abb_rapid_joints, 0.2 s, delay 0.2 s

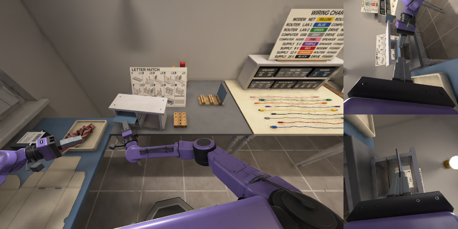R joints 56 -6 85 68 -59 75 -7, 589 188 110, 96 29 0, 0 0 100, 3. L joints 131 105 38 103 -11 -64 19, 473 369 179, 48 -82 -31, -15 27 -95, 0. Torso joints 744. Base. Head -10 48. Camera 128 -13 658, 66 -12 -74, -17 -98 0
T_ROB_R: MoveAbsJ [56.3,-6.3,84.8,68.0,-58.7,74.7,-6.5], vmax, fine, tool0;
T_ROB_R: g_MoveTo 2.8;
T_ROB_L: MoveAbsJ [131.5,105.0,37.7,102.9,-10.8,-64.3,18.8], vmax, fine, tool0;
T_ROB_L: g_MoveTo 0.0;
Set_torso [744.2];
Set_base [0.0,0.0,0.0];
Set_head [-10.1,48.1];

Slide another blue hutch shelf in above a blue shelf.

T_ROB_R: MoveAbsJ [56.9,-6.3,84.9,66.4,-58.1,73.0,-5.2], vmax, fine, tool0;
T_ROB_R: g_MoveTo 0.5;
T_ROB_L: g_MoveTo 0.4;
Set_base [-0.1,0.0,0.0];
